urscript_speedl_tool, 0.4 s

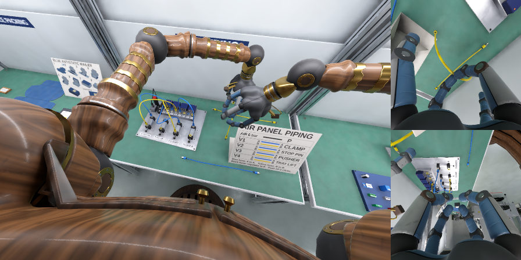R 140 470 345, -57 82 12, -74 -44 -51, 27, tips 0 -23 179, 24 0 178, 0 23 179, -23 0 179. L 250 613 561, 0 100 0, -95 0 30, 0, tips 0 7 164, 116 0 177, 0 -10 164, -116 0 177. Base. Camera 872, 0 86 50, 100 0 0

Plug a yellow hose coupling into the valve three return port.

speedl(in_tool([0.000, 0.001, 0.000, 0.00, 0.00, 0.00]), a=5) # right
rq_move(219) # right
set_thumb([0.000, 0.000, 0.000]) # right
set_index([0.000, 0.000, 0.000]) # right
set_middle([0.000, 0.000, 0.000]) # right
set_ring([0.000, 0.000, 0.000]) # right
speedl(in_tool([0.001, 0.000, -0.041, 0.00, 0.00, 0.00]), a=5) # left
rq_move(255) # left
set_thumb([0.000, 0.000, 0.000]) # left
set_index([0.000, 0.000, 0.000]) # left
set_middle([0.000, 0.000, 0.000]) # left
set_ring([0.000, 0.000, 0.000]) # left
set_base([0.000, 0.000, 0.000])
